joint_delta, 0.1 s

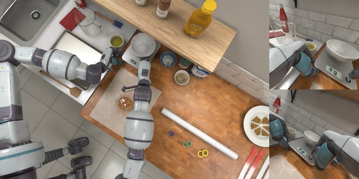R joints 120 -15 -90 57 83 -28 11, 762 544 954, 8 41 -91, 41 82 40, 0, tips 30 54 100, 26 59 153, 8 55 93. L joints -47 86 72 122 32 -76 143, 648 632 920, 64 0 -77, 0 -100 0, 13, tips 22 -33 153, 23 -79 155, 9 -54 83. Torso joints 342. Camera 655 259 1988, 3 15 -99, 98 -20 0

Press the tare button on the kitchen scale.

R500501500501500500501500t500501500i500501500m500500500 L500500500500500500500487t501496499i500504500m500500500
